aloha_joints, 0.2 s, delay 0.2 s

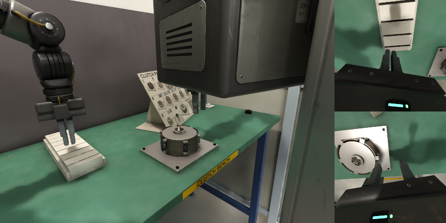R joints 98 10 -113 126 -67 -6 -3, 374 -93 132, 0 1 -100, 44 -90 -1, 49. L joints 101 56 -125 130 -66 -11 -20, 372 361 112, 0 0 -100, 0 -100 0, 6. Torso joints 832. Base. Camera -177 302 328, 87 -40 -29, -43 -90 -4
[1.768, 0.982, -2.181, 2.277, -1.156, -0.200, -0.351, 0.05, 1.713, 0.174, -1.973, 2.198, -1.175, -0.102, -0.047, 0.45, 0.832, 0.000, 0.000, 0.000]

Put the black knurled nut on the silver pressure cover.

[1.770, 0.980, -2.180, 2.279, -1.159, -0.199, -0.347, 0.07, 1.742, 0.469, -2.059, 2.216, -1.149, -0.111, -0.488, 0.45, 0.831, 0.000, 0.000, 0.000]
